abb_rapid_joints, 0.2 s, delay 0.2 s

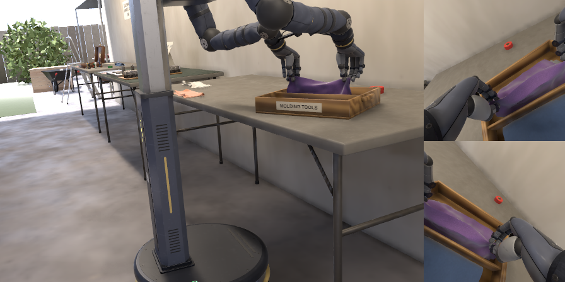R joints 13 40 -31 94 50 -46 -8, 511 -223 909, 1 9 -100, 85 52 6, 0, tips 15 43 122, 21 56 125, 4 55 124, -12 51 122, -27 54 109. L joints 18 -1 -68 90 -25 -100 95, 408 -55 909, 9 -3 -100, -85 -52 -6, 0, tips 16 -42 123, 20 -57 125, 4 -55 124, -12 -51 122, -28 -54 109. Torso joints 882. Base. Camera -362 -1419 1086, 29 92 -25, 94 -32 -8
T_ROB_R: MoveAbsJ [13.2,40.5,-31.2,94.2,50.4,-45.9,-7.6], vmax, fine, tool0;
T_ROB_R: g_MoveTo 0.0;
T_ROB_R: Set_thumb [15.3,42.9,122.1];
T_ROB_R: Set_index [20.8,56.1,125.1];
T_ROB_R: Set_middle [4.1,54.8,124.0];
T_ROB_R: Set_ring [-12.4,51.4,122.0];
T_ROB_R: Set_little [-27.5,54.0,109.3];
T_ROB_L: MoveAbsJ [18.3,-1.4,-68.1,89.9,-24.5,-99.7,95.5], vmax, fine, tool0;
T_ROB_L: g_MoveTo 0.0;
T_ROB_L: Set_thumb [15.5,-42.2,122.6];
T_ROB_L: Set_index [20.4,-56.7,125.3];
T_ROB_L: Set_middle [3.9,-55.5,124.1];
T_ROB_L: Set_ring [-12.5,-51.2,121.8];
T_ROB_L: Set_little [-27.6,-53.6,109.3];
Set_torso [881.8];
Set_base [0.0,0.0,0.0];

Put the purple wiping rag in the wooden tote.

T_ROB_R: MoveAbsJ [17.4,36.0,-33.6,86.8,49.8,-46.0,-9.8], vmax, fine, tool0;
T_ROB_R: g_MoveTo 0.5;
T_ROB_R: Set_thumb [16.6,52.9,118.1];
T_ROB_R: Set_index [20.7,48.7,122.6];
T_ROB_R: Set_middle [4.2,52.8,123.2];
T_ROB_R: Set_ring [-12.4,51.3,122.0];
T_ROB_L: MoveAbsJ [18.9,0.0,-65.8,86.7,-22.2,-94.6,95.3], vmax, fine, tool0;
T_ROB_L: Set_thumb [16.9,-54.2,117.7];
T_ROB_L: Set_index [20.0,-47.7,122.1];
T_ROB_L: Set_middle [4.1,-52.9,123.0];
T_ROB_L: Set_ring [-12.5,-52.0,121.8];
